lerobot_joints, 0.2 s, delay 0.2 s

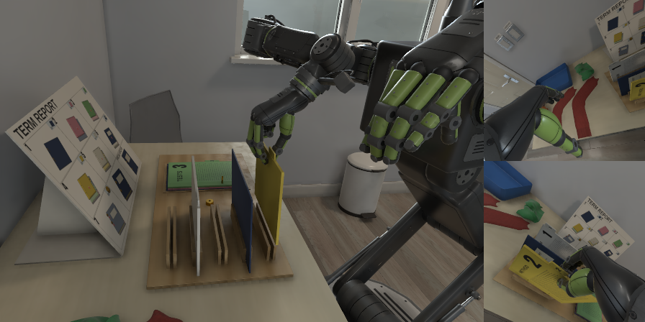R joints 101 15 -90 109 -116 99 -76, 457 7 193, 1 0 -100, 98 -22 1, 0, tips 15 39 124, 23 55 125, 6 54 125, -10 40 62, -21 39 56. L joints 87 59 -41 112 76 -109 42, 442 299 341, 0 0 -100, -100 0 0, 96, tips 15 12 123, 21 -106 124, 4 -106 125, -13 -107 122, -28 -104 102. Torso joints 331. Base. Camera 760 540 466, -38 -82 -43, -92 39 6
{"right_j1.pos": 101.0, "right_j2.pos": 14.8, "right_j3.pos": -90.2, "right_j4.pos": 108.5, "right_j5.pos": -115.7, "right_j6.pos": 98.9, "right_j7.pos": -76.2, "right_grip.pos": 0, "right_thumb_x.pos": 15.2, "right_thumb_y.pos": 39.3, "right_thumb_z.pos": 124.2, "right_index_x.pos": 23.4, "right_index_y.pos": 54.5, "right_index_z.pos": 124.8, "right_middle_x.pos": 6.1, "right_middle_y.pos": 54.1, "right_middle_z.pos": 125.0, "right_ring_x.pos": -9.6, "right_ring_y.pos": 40.2, "right_ring_z.pos": 62.0, "right_little_x.pos": -20.8, "right_little_y.pos": 39.5, "right_little_z.pos": 55.7, "left_j1.pos": 87.2, "left_j2.pos": 59.2, "left_j3.pos": -41.4, "left_j4.pos": 112.1, "left_j5.pos": 76.3, "left_j6.pos": -108.6, "left_j7.pos": 42.2, "left_grip.pos": 100, "left_thumb_x.pos": 15.0, "left_thumb_y.pos": 12.0, "left_thumb_z.pos": 123.1, "left_index_x.pos": 21.1, "left_index_y.pos": -105.6, "left_index_z.pos": 124.2, "left_middle_x.pos": 4.0, "left_middle_y.pos": -106.2, "left_middle_z.pos": 125.3, "left_ring_x.pos": -12.6, "left_ring_y.pos": -106.9, "left_ring_z.pos": 121.5, "left_little_x.pos": -28.2, "left_little_y.pos": -104.4, "left_little_z.pos": 102.2, "t1.pos": 330.5, "forward.pos": 0.0, "left.pos": 0.0, "turn_left.pos": 0.0}

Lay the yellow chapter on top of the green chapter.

{"right_j1.pos": 102.8, "right_j2.pos": 34.1, "right_j3.pos": -88.5, "right_j4.pos": 123.7, "right_j5.pos": -113.6, "right_j6.pos": 98.5, "right_j7.pos": -80.5, "right_grip.pos": 0, "right_thumb_x.pos": 17.0, "right_thumb_y.pos": 56.1, "right_thumb_z.pos": 117.5, "right_index_x.pos": 21.8, "right_index_y.pos": 47.0, "right_index_z.pos": 121.8, "right_middle_x.pos": 5.6, "right_middle_y.pos": 46.1, "right_middle_z.pos": 121.0, "right_ring_x.pos": -9.6, "right_ring_y.pos": 41.2, "right_ring_z.pos": 57.3, "right_little_x.pos": -20.8, "right_little_y.pos": 40.0, "right_little_z.pos": 52.4, "left_j1.pos": 87.2, "left_j2.pos": 59.2, "left_j3.pos": -41.4, "left_j4.pos": 112.1, "left_j5.pos": 76.3, "left_j6.pos": -108.7, "left_j7.pos": 42.3, "left_grip.pos": 100, "left_thumb_x.pos": 15.0, "left_thumb_y.pos": 12.0, "left_thumb_z.pos": 123.1, "left_index_x.pos": 21.1, "left_index_y.pos": -105.6, "left_index_z.pos": 124.2, "left_middle_x.pos": 4.0, "left_middle_y.pos": -106.2, "left_middle_z.pos": 125.3, "left_ring_x.pos": -12.6, "left_ring_y.pos": -106.9, "left_ring_z.pos": 121.5, "left_little_x.pos": -28.2, "left_little_y.pos": -104.4, "left_little_z.pos": 102.2, "t1.pos": 330.5, "forward.pos": 0.0, "left.pos": 0.0, "turn_left.pos": 0.0}
